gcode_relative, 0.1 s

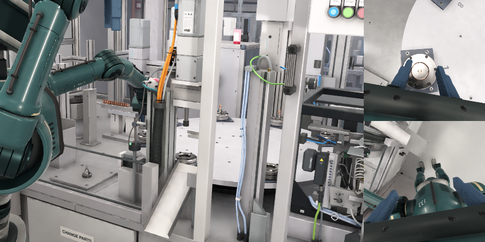R 288 12 657, 0 0 -100, 0 -100 0, 110. L 542 680 234, 25 48 -84, 89 -45 1, 48. Camera 139 -1038 696, 29 92 -25, 95 -29 4

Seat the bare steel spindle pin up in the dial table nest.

T2 G91 G1 X0.0 Y0.2 Z-4.1 A0.0 B0.0 C0.0 S20.8
